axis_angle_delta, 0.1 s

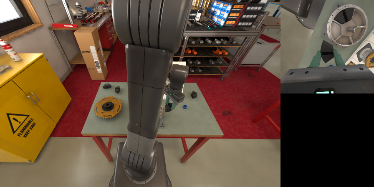R 331 -176 175, 0 -1 -100, 84 54 0, 39. Base. Head 0 45. Camera -88 -1 693, 71 0 -71, 0 -100 0

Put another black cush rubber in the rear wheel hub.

position: 0.1 4.5 0.1; rotation: 0.25 0.00 0.97 2.1; gripper: 3.0
base: 0.0 0.0 0.0
